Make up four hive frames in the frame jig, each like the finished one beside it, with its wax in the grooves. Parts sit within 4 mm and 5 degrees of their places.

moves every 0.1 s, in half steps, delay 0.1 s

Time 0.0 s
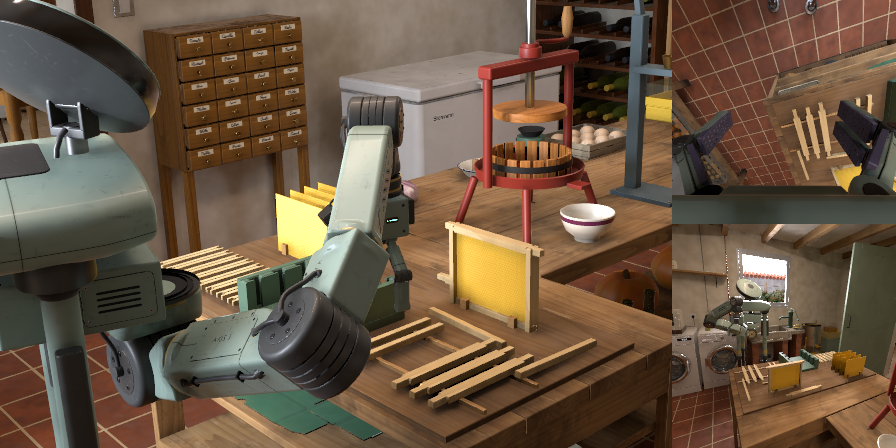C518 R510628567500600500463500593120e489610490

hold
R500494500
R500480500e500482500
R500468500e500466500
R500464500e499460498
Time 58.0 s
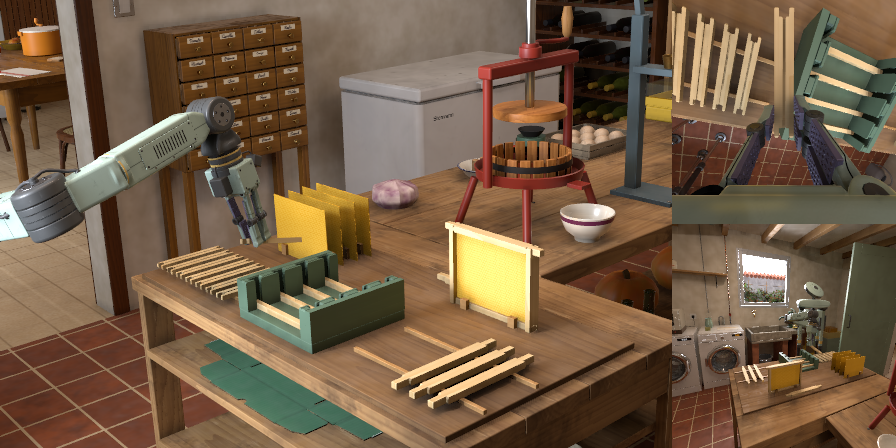C518 R457645698525597495583476450023e379607640

R570452468455470503500
R576456462454468501500
R580464454456468501500
R587466448454468501500
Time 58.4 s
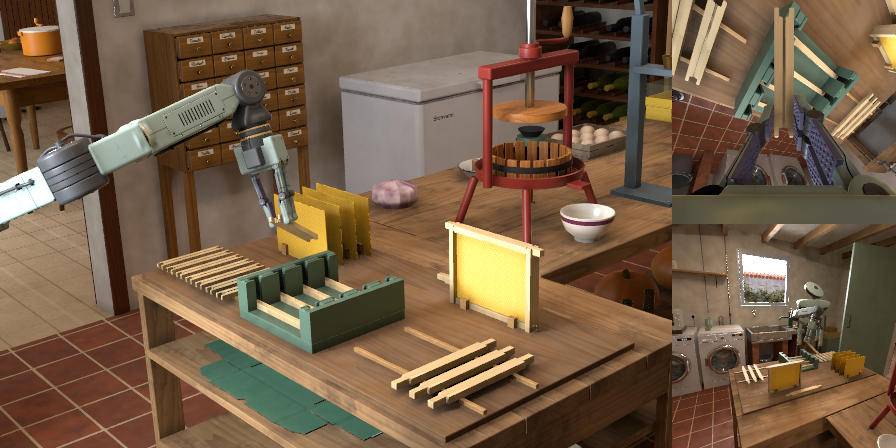C518 R470636691525593473592468476023e384600652

R587470448454470501500
R585472451453468502500
R579472459454468501500
R577472466454468501500
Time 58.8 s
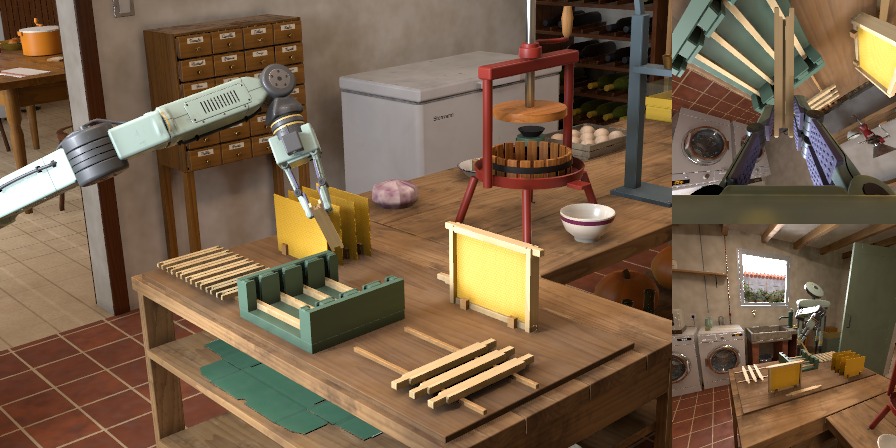C518 R490628680532579448595470512023e392597671

R571476472454468501500
R564482478455468503500
R560486484457468503500
R554492492459470502500
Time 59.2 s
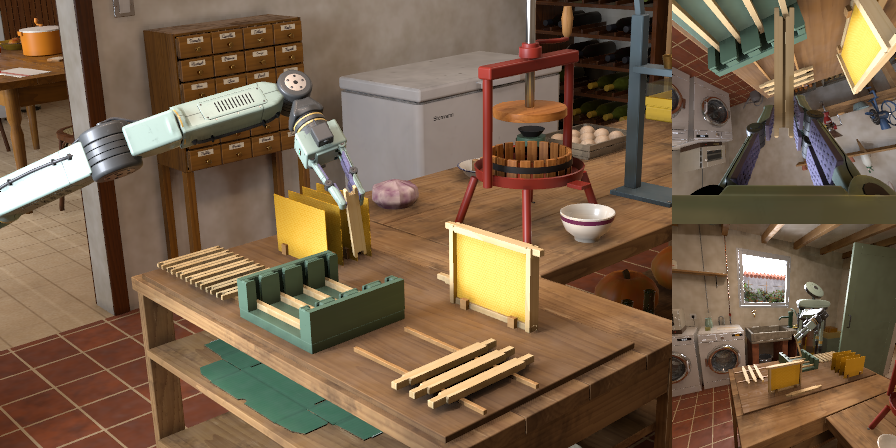C518 R504623675543562434589482541023e395599681

R547498496461472502500
R541506498465474502500
R533518498473480502500
R523528499482486501500
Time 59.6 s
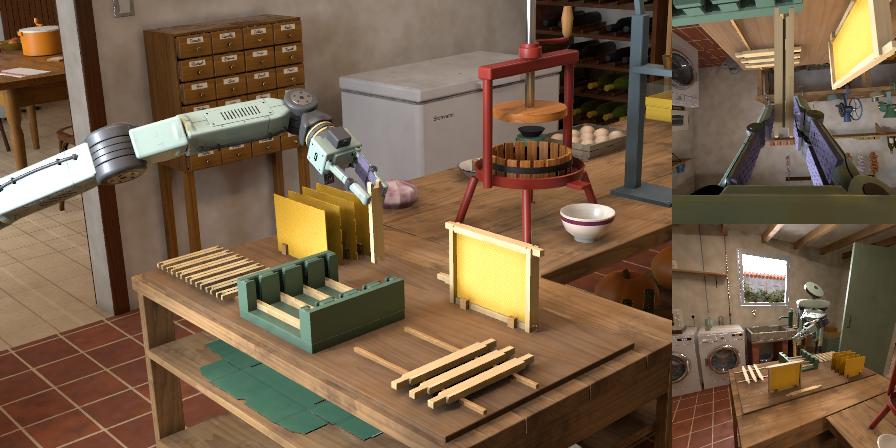C518 R512623675553547429581495558023e396601682

R513534500490492501500
R504530501
R500518500
R500508500
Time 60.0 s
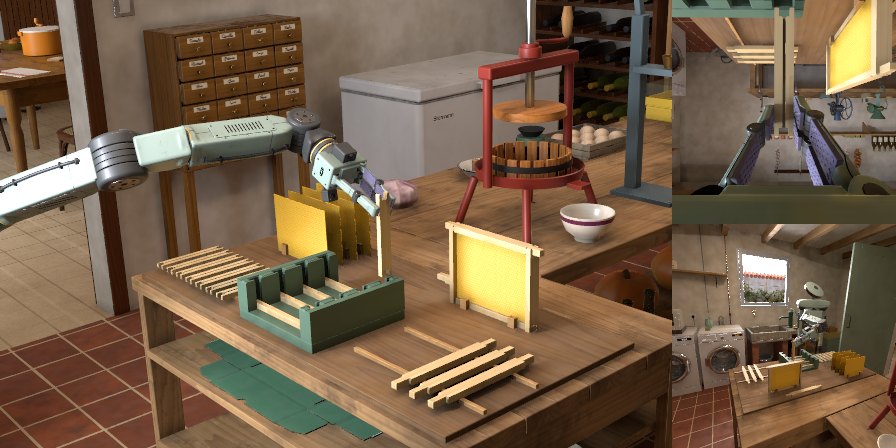C518 R514629675556543429578499562023e397604681

hold
R500502500
hold
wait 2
R499502498498500501500
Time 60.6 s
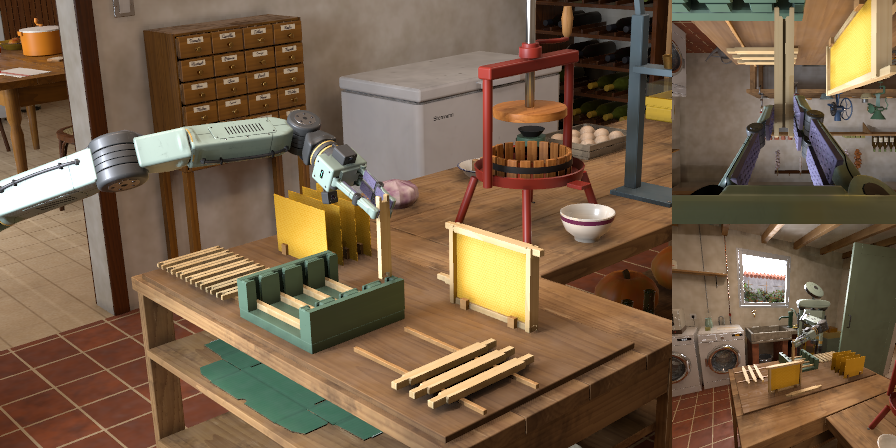C518 R514630675556543429578499562023e397604681

R499506498
R499508498
R499510498
R499508498
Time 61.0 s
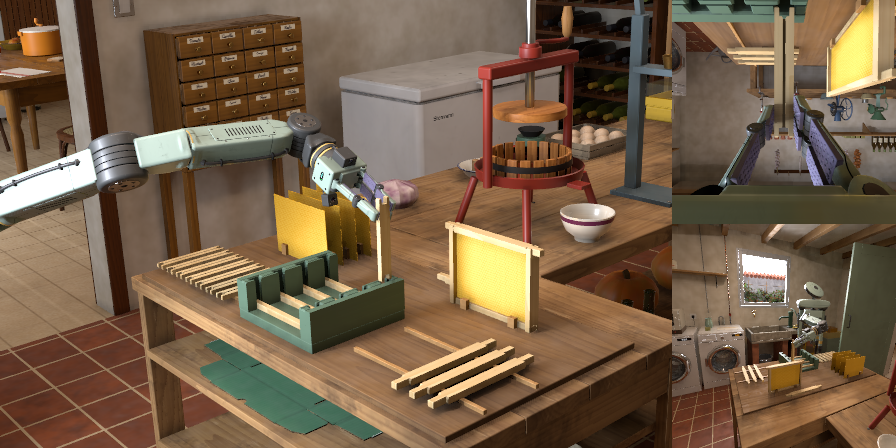C518 R514631674556542429578500562023e397605680

R500508500
R500506500
R500508500
hold
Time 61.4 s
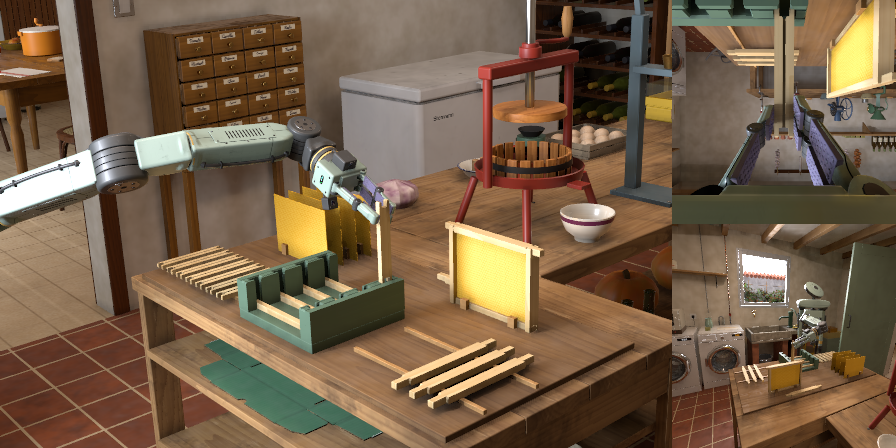C518 R514633674556542429578500562023e397605680

hold
hold
R498508501
R498520501
R500534500
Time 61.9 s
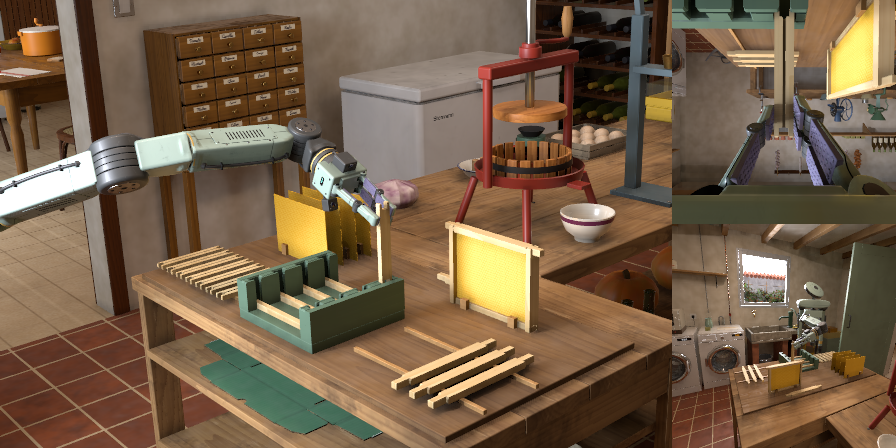C518 R514634674556542429578500562023e397606679

R502542499
R500542500
R500538500
R499526498
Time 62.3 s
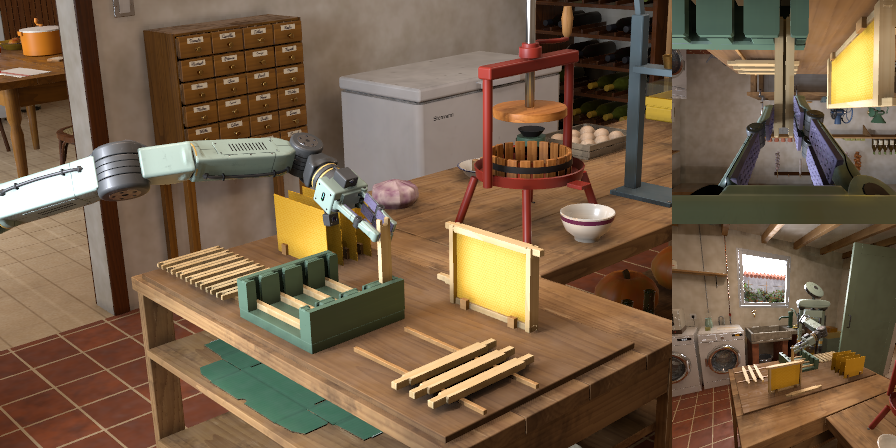C518 R514643674556542429578500562023e398609679

R500516500
R500510500
hold
hold
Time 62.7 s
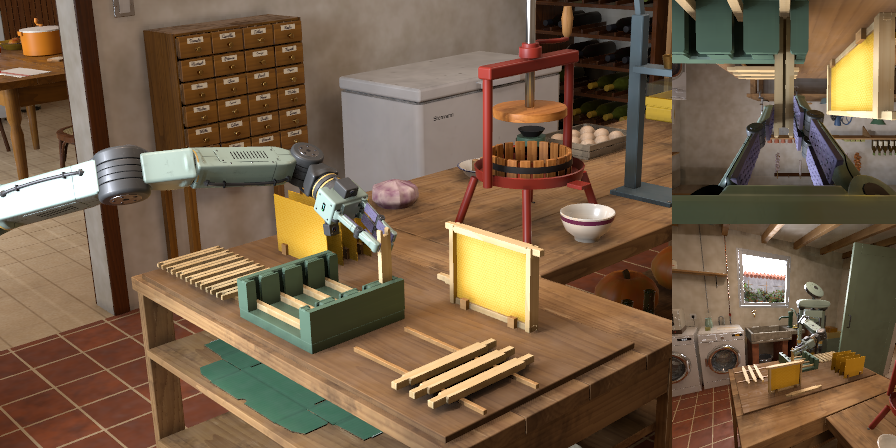C518 R514646674556542429578500562023e399610678

R500502500500500500514
R500502500500500500506
hold
hold
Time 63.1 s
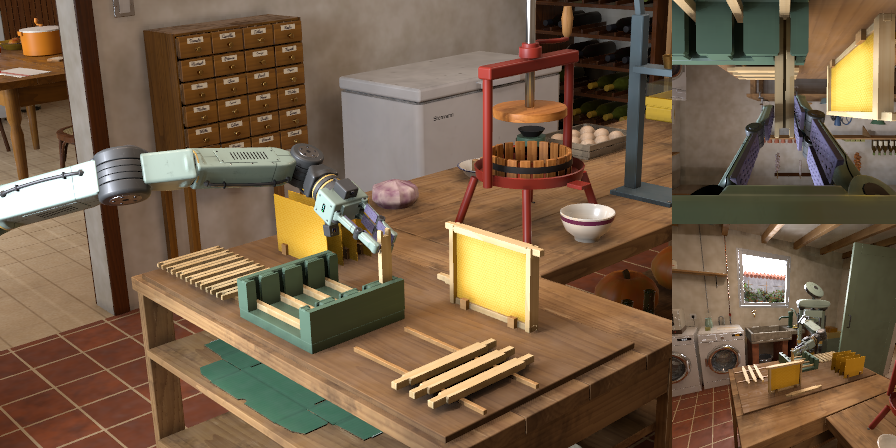C518 R514646674556542429578500562028e399610678

R500498500
R500486500
R500472500
R499458502
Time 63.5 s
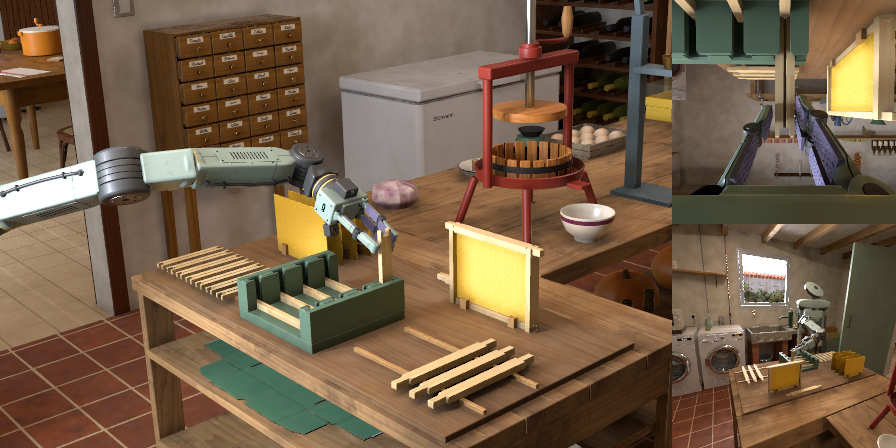C518 R514644674556542429578500562029e398609678

R497452505502502499500
R494462514508506500500
R487476525516510499500
R475498541527518498500
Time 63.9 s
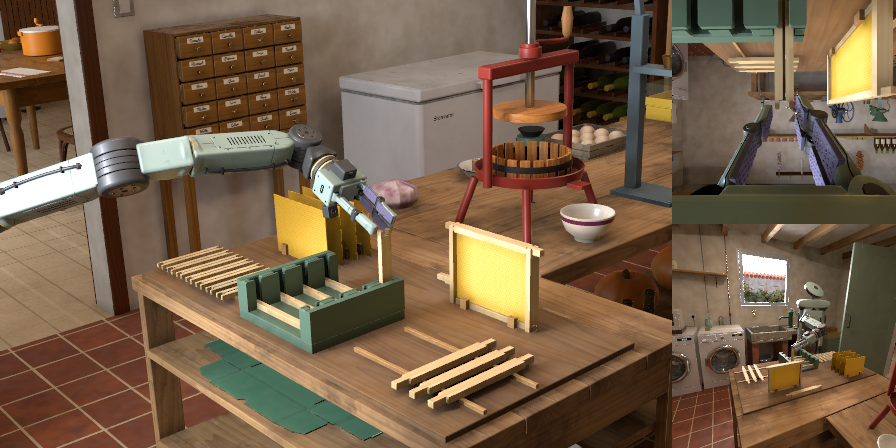C518 R513636676554545429580497560029e398606681

R464512553534526496500
R455526558538528495500
R448534556541530496500
R440538550543532497500e499506484
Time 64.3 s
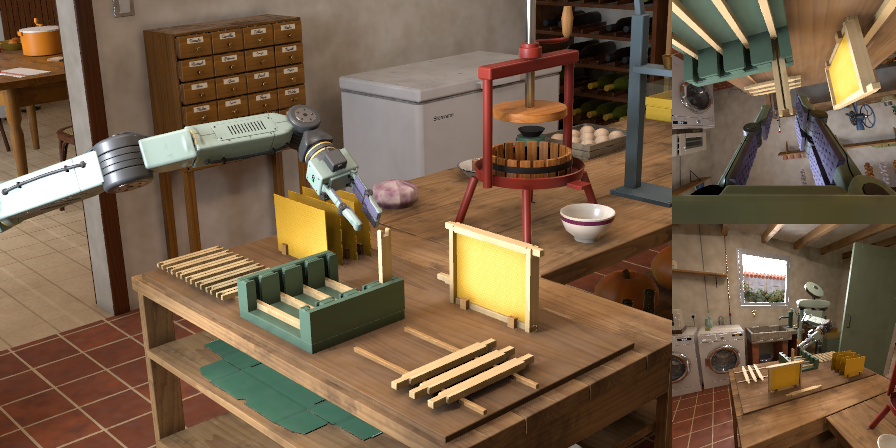C518 R505639688544561434589481542029e398606685

R433536541545532497503e497504463
R425532529545532497500
R418526519543532497497
R411524511545532497500
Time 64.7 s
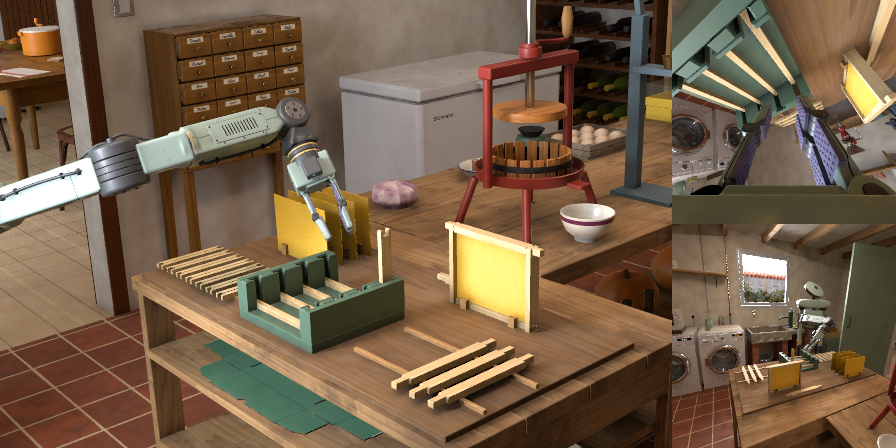C518 R490646696533579448594469512032e396606673

R409524505545532497500
R411524502545532497500
R417524502543532497500
R421522503546532499500
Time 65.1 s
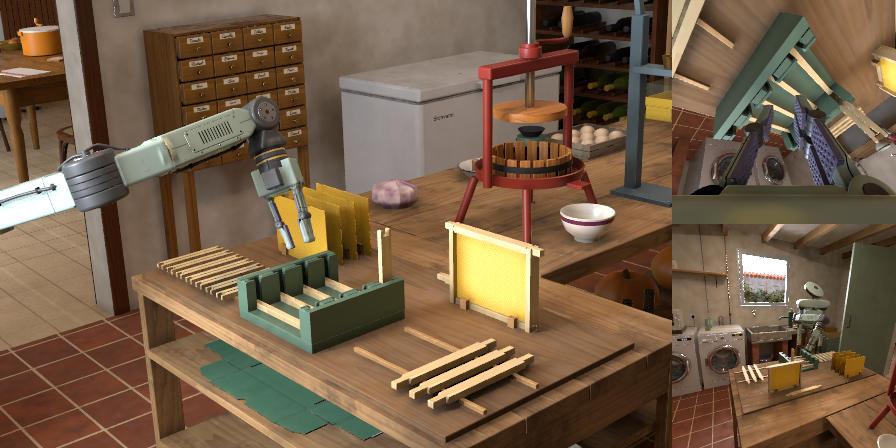C518 R473651698528590467592466484027e390607658

R424518505546532499500e460544418
R429516507545532497500
R430518511545532497500
R436516516543530497500
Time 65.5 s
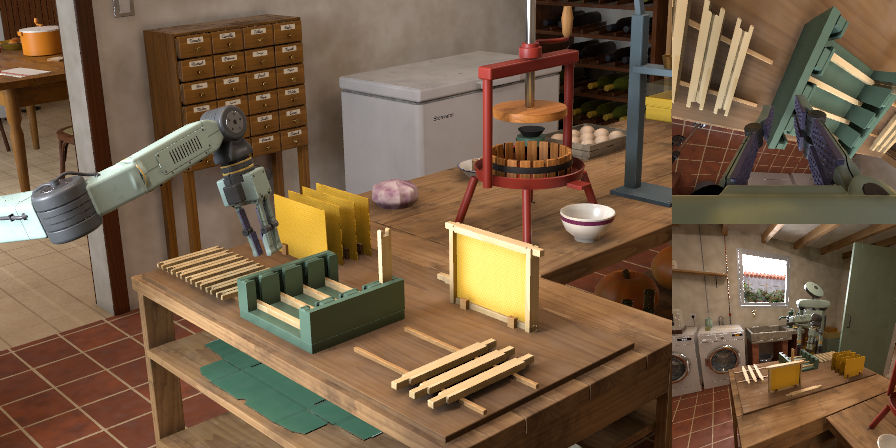C518 R455655700526596494582474449027e379618636

R441518518543530497500
R448520520543528497500
R454524520539526498500
R465534517529520499500
